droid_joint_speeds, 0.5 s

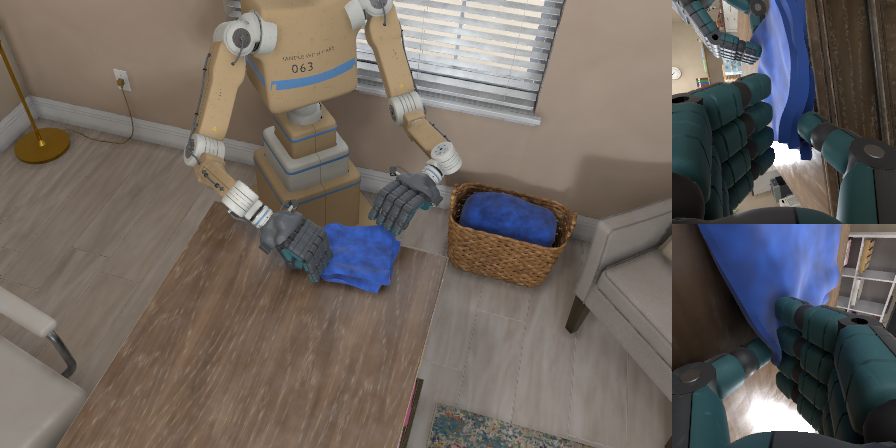R joints 34 38 80 69 -63 -38, 744 -302 825, 66 51 -56, 42 37 83, 1, tips 0 -25 177, 43 2 183, 14 2 183, -14 2 183, -43 2 183. L joints 45 5 68 69 -67 -63, 710 -66 829, 32 -89 -32, -11 30 -95, 23, tips 0 27 180, 43 -22 183, 14 -22 183, -14 -22 183, -43 -22 183. Torso joints 367. Camera 1728 -751 2145, -61 31 -73, 45 89 0

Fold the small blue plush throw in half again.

[0.00, 0.00, 0.00, 0.00, 0.00, 0.00, 1.00, 0.000, 0.000, 0.000, 0.000, 0.000, 0.000, 0.000, 0.000, 0.000, 0.000, 0.000, 0.000, 0.000, 0.000, 0.000, -0.04, 0.02, -0.05, 0.19, 0.06, -0.15, 0.89, 0.000, -0.006, -0.002, 0.000, 0.003, -0.002, 0.000, 0.003, -0.002, 0.000, 0.003, -0.002, 0.000, 0.003, -0.002, 0.000]
